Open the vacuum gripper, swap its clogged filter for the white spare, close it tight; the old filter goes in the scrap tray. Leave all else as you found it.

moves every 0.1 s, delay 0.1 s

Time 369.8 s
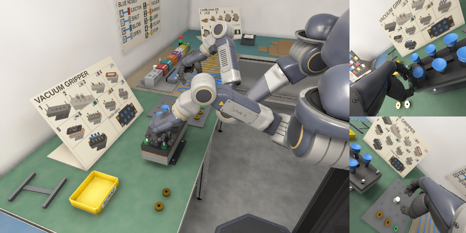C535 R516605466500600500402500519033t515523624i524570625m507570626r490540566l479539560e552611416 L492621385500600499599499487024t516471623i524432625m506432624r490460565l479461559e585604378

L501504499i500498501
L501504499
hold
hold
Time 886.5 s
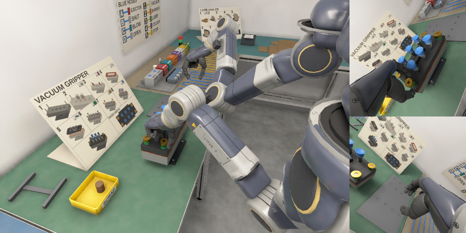C535 R522603474500600500403500522037t515521624i524573625m506573626r490541566l478539560e540594410 L492619384499600500566500425036t515479624i524428626m506427625r490460562l478461557e556609319

L501499500500451500500r500500502
L501499500500448500500r500500502l500500502e514480525
L500498499500448501500
L500498499500449501500
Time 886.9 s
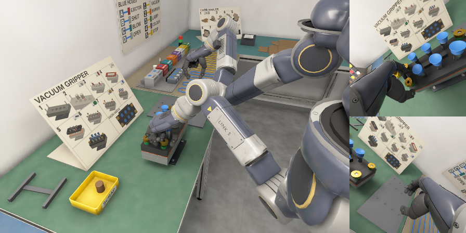C535 R522603474500600500403500522037t515521624i524573625m506573626r490541566l478539560e540594410 L492620385501600500599499485036t515479624i524428626m506427625r490460565l479461559e562604325

L500498499500449500500r500500501
L500498499499452500500
L500498498499470501500
hold
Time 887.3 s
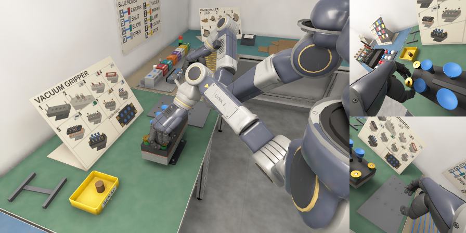C535 R522603474500600500403500522037t515521624i524573625m506573626r490541566l478539560e540594410 L492619385501600500582500557036t515479624i524428626m506427625r490460566l479461560e560591340

hold
hold
Lt500496500i500506499m500505500
Lt500495500i500507499
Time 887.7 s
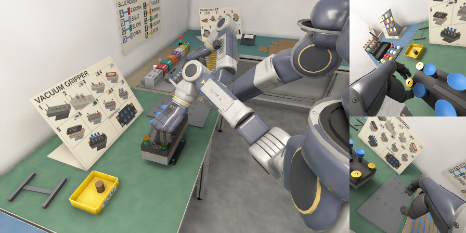C535 R522603473500600500403500522037t515521624i524573625m506573626r490541566l478539560e540594410 L492619385500600499577501564036t515479624i524428626m506427625r490460566l479461560e559590341

Li500506500m500505500
Lt500496500i500504500m500506500
Lt500496500i500505500m500505500
Lt500496500i499505500m500506500
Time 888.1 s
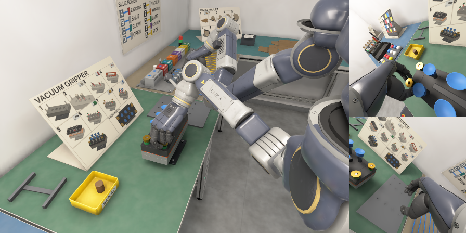C535 R522603474500600500403500522037t515521624i524573625m506573626r490541566l478539560e540594410 L492619385500600499577501564024t515474624i524435625m506434626r490460566l479461560e559590341

L501500499500503500500t500499500i499501500m500501500
L501500499500521499500t500492498i499504499m500504498r500500499l500500499e509512488
L501501499501541499500t501484495i499507497m499507496r500500497l501500497
L501500498501550500500t501481494i499510497m499510496
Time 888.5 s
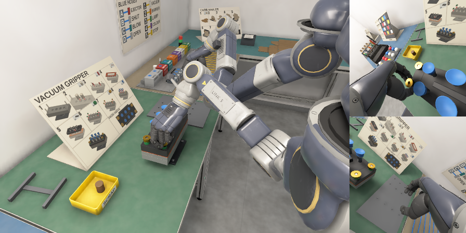C535 R521603474500600500403500522037t515521624i524573625m506573626r490541566l478539560e540594410 L492619385501600499585500553021t516472624i524436626m506436626r490460566l479461560e560592339

L501500498500551501500r500500497l501499497
L501500499500551501500t500482494i498511497m500511496r500500497l501500497
L501500499500551500500r500500497l500500498e492518477
L501500499500551500500r500500497l500500498
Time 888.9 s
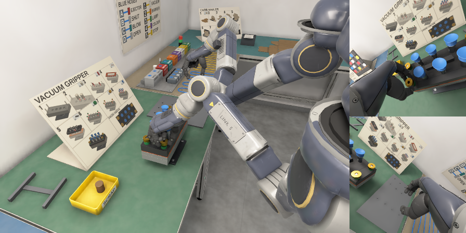C535 R522603473500600500403500522037t515521624i524573625m506573626r490541566l478539560e539594410 L492619385500600499598500479018t516470624i524437626m506437625r490460562l479461556e561605325

L501500499501548500500
L501500499501530500500r500499497l500499498
hold
hold
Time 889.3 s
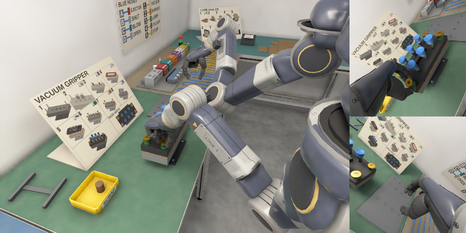C535 R521603473500600500403500522037t515521624i524573625m506573626r490541566l478539560e540594410 L492619385499600500565501424018t516470624i524437626m506437625r491460559l479460553e556609320

Lr499499499l500499499
Lt500486496i499508498m500508497
Lt500495499i500503499m500503499r500500499
Lt500501500i500499500m500499500r501501501l500501501
L502500499500501500500t500502500i500498500m500498500
Lt500503500i499497500m500497500
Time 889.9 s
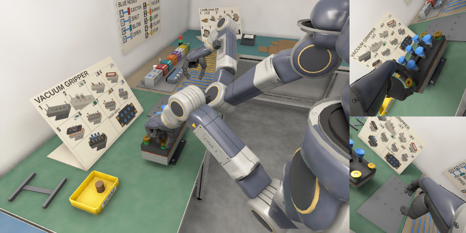C535 R522603473500600500403500522037t515521624i524573625m506573626r490541566l478539560e540594410 L492619385499600500565501424021t515472624i524436626m506436626r491460558l478459552e556609320

Lt500504500i500496500m500496500
L500499498t500505500i500493500m500493500r499500503l501501502
Lt500504500r499500504l501502503
Lm500497499r500501503l500501505
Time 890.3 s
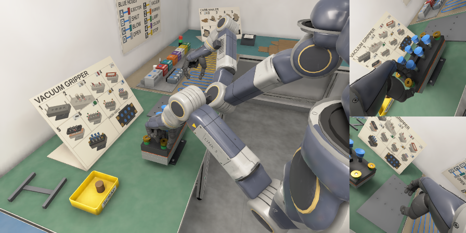C535 R522603474500600500403500522037t515521624i524573625m506573626r490541566l478539560e540594410 L492619385499600500564500423032t515476624i524430626m506429626r490460560l479461554e556609319

Lr500500502
L500500499500496500500r500500502l500499503
L501500499500478499500r500500502e511495505
L501500499500459499500r500500502
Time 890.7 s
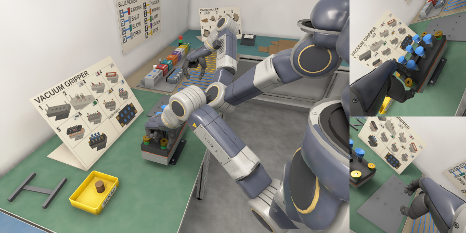C535 R521603473500600500403500522037t515521624i524573625m506573626r490541566l478539560e540594410 L492620384500600500570500428035t515478624i524428626m506428625r490460563l479461558e556609319

L501499499500450500500r500500502l500500501
L501498499500448501500
L500498499499449501500
L500499499499449501500
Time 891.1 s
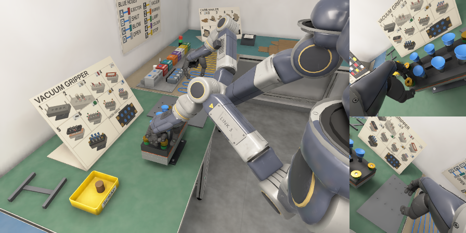C535 R522603474500600500403500522037t515521624i524573625m506573626r490541566l478539560e540594410 L492620385501600500600499494035t515478624i524428626m506428625r490460565l479461560e563604326

L500499499500448500500
L500498499500452500500
L500498498499471501500e492477522
L500498498500490501500
